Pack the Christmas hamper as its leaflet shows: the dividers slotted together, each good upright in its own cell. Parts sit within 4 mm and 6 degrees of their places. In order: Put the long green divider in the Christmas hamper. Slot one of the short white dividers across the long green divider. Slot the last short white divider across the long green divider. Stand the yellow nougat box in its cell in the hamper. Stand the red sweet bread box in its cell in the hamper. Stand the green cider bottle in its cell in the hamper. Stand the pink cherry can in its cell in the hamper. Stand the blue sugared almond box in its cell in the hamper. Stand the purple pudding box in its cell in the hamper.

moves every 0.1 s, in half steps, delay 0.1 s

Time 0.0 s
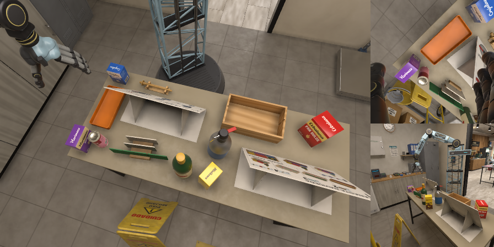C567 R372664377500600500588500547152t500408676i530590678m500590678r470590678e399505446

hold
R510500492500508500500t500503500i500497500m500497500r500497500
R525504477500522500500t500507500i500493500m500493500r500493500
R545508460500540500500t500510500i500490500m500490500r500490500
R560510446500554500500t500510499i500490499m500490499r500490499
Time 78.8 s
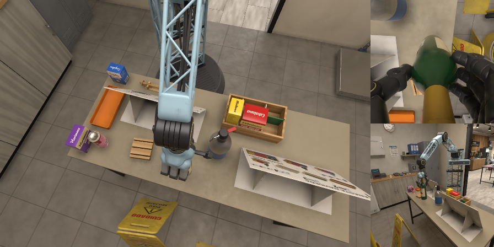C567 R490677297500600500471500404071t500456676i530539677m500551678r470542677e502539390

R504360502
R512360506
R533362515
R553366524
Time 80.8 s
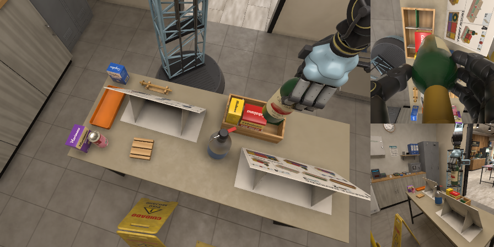C567 R579629337495600507472505404071t500456676i530539677m500551678r470542677e544504427

R569596533
R549606524
R529606515
R514598507
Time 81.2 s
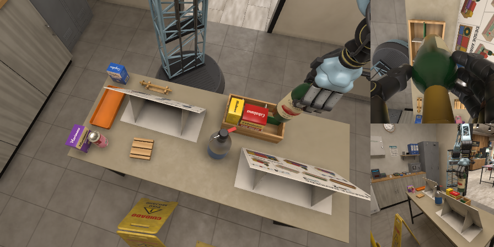C567 R594650344494600508473506404071t500456676i530539677m500551678r470542677e555514424

R504584502500500500500
R500572500
R498556500
R498538500
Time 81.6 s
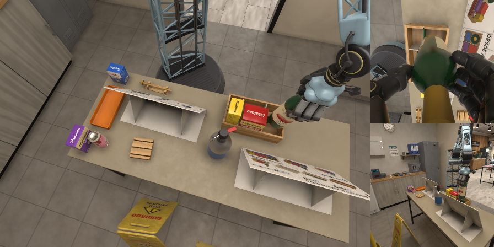C567 R597670345494599508473506404071t500456676i530539677m500551678r470542677e561525418

R498514500
hold
R500490500
hold
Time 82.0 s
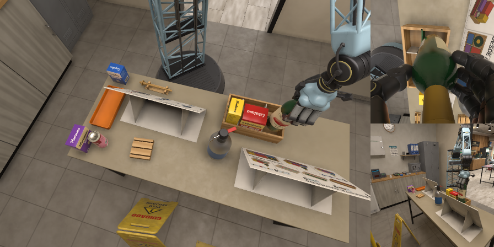C567 R597677345494600508473506404071t500456676i530539677m500551678r470542677e562529416

R500492500
R500498500
R498504500502500502500
R500508500
